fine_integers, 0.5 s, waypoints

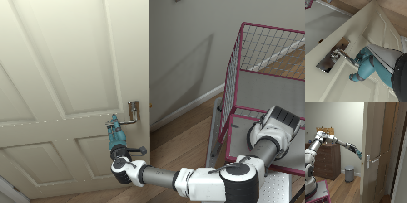R 380 -720 1025, -85 -47 22, -20 -10 -98, 47, tips 15 15 124, 21 77 125, 4 77 125, -12 78 122. Camera 922 -460 2131, -51 -11 -85, -21 98 1
37954,-71988,102544,-7984,-13609,16987,4742,1518,1455,12448,2091,7695,12549,413,7699,12538,-1239,7751,12171

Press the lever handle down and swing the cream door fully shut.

36469,-72844,102926,-7932,-13693,17082,3098,1521,2300,12449,2089,6731,12549,416,6735,12539,-1237,6788,12171
